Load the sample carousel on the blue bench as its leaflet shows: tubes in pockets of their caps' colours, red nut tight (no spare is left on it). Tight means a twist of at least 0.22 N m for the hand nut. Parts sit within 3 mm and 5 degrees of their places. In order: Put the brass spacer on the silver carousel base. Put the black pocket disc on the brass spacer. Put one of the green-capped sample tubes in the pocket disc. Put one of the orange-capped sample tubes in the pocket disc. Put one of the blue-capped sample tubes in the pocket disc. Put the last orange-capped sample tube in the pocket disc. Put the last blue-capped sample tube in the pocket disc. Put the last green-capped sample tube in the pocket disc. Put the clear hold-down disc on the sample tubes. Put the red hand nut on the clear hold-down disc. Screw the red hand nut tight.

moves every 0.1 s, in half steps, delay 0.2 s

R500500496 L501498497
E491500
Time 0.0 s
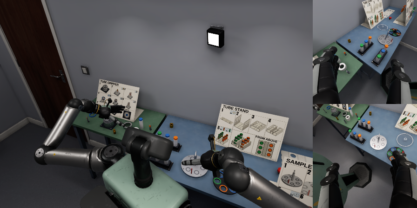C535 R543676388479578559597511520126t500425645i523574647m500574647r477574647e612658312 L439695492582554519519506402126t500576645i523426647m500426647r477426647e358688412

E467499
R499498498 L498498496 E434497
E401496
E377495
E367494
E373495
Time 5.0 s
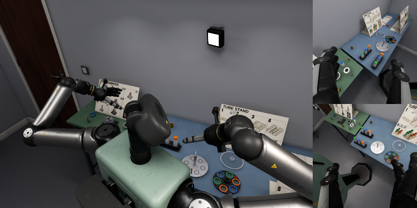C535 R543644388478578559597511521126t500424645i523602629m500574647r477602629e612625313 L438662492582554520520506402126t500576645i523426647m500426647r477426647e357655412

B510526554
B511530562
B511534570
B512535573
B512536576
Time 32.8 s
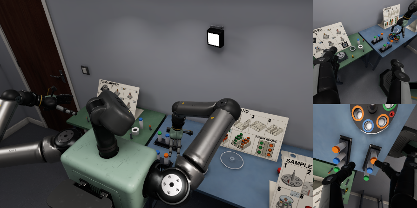C535 R518729465492599514498514401047t500467645i523600631m500532647r477603629e566620403 L373662479572554543548506412126t500576645i523426647m500426647r477426647e320656378

R439498511512430491500e456484525
R440500509511430488500e448482526
R440500509512428486500e447484525
R440498509512430486500
R441496510512430486500
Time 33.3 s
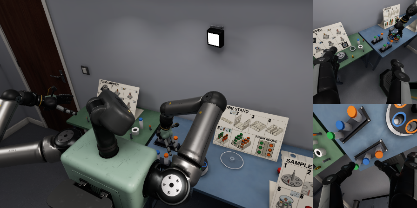C535 R502729469491598518561520424047t500467645i523600631m500532647r477603629e554616410 L373662479572554543548506412126t500576645i523426647m500426647r477426647e320656378

R441498510512430486500
R441498510512430486500
R442500509513430485500
R450510506513430485500e443492516
R463524504512432484500
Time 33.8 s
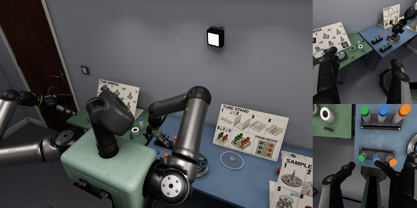C535 R485729473490597523597515480047t500467645i523600631m500532647r477603629e540613415 L373662479572554543548506412126t500576645i523426647m500426647r477426647e320656378

R483536502512438484500e476520518
R497546498511446485500e498538520
R502546497507468492500e512546519
R504540498e518548517
R502522497502498501500e510530510
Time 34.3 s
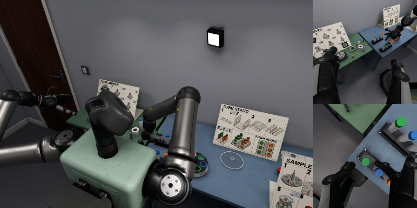C535 R478738474489596527593500537047t500467645i523600631m500532647r477603629e530616420 L373662479572554543548506412126t500576645i523426647m500426647r477426647e320656378

Re500512504
R499498497
hold
R502502497t500502500i500502498m500498500
R506516494t500505500m500495500
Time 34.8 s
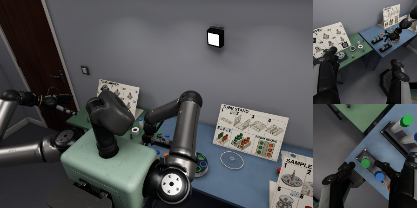C535 R478742474488596527592500539047t500467645i523600631m500532647r477603629e533622422 L373662479572554543548506412126t500576645i523426647m500426647r477426647e320656378

R507532492t500505500m500495500e507534511
R504536493t500506500m500494500e514546512
R501530494t500506500m500494500e510542510
R503516495t500506500m500495500
R502504497t500506500m500494500
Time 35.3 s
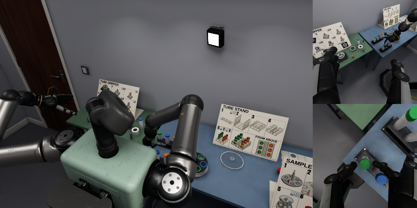C535 R479749473488596527592500539036t500472645i523600632m500526647r477603629e535628423 L373662479572554543548506412126t500576645i523426647m500426647r477426647e320656378

Rt500506500m500494500
Rt500506500m500494500
Rt500503499m500495498
Rt500505497i500499500m500491496r500496503
Ri500496503r500494505
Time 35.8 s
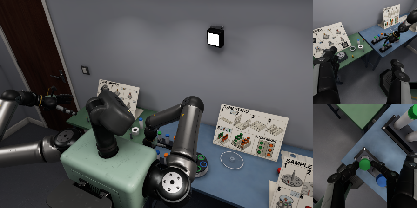C535 R479750473488596527592500539025t500478646i523600632m500521648r477603629e536630424 L373662479572554543548506412126t500576645i523426647m500426647r477426647e320656378

R501494498t500507498i500495504m500490497r500494505
R500476496i500497502r500494505
R500454496500502500500r500494505
R500430496500506500500r500493505
R500410496500510500500i500502499r500496503
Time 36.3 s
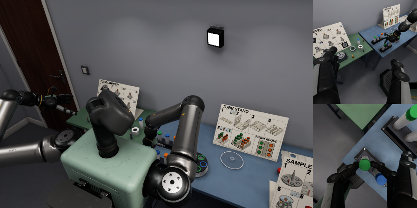C535 R479747473488595527592500539024t500478645i523591639m500520647r477595635e536629423 L373662479572554543548506412126t500576645i523426647m500426647r477426647e320656378

R502398497500516500500
R509396496500520500500
R532412493500522500500
R560434492500522500500
R584464490498522499500e544474463
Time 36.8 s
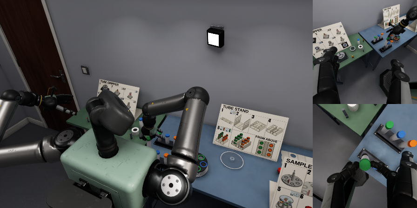C535 R481723473492595529597500526024t500478645i523591639m500520647r477591639e538614417 L373662479572554543548506412126t500576645i523426647m500426647r477426647e320656378

R602484491500522500500e554486462
R608496488500520500500e561496461
R608498488500520500500e559500460
R608498488500520500500e555502460
R608498488500520500500e553502459
